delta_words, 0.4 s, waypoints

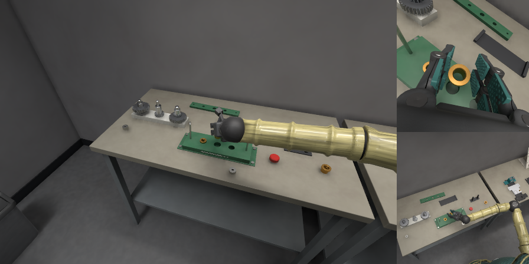R 88 538 670, -12 61 79, 99 1 14, 39. Base. Head 24 40. Camera 649, 0 64 77, 100 0 0

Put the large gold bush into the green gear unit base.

R left 1 down 14 tipaway 0 close 39 B500500500
